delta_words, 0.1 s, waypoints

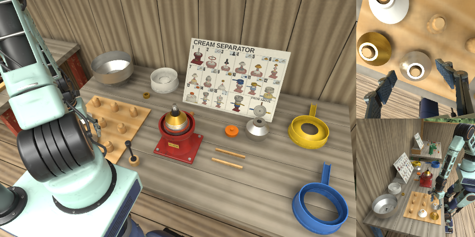R -437 768 634, 0 100 0, 96 0 29, 94. Base. Camera 815, -5 73 68, 100 7 0

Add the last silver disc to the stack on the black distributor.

R down 15 tipaway 0 B500500500
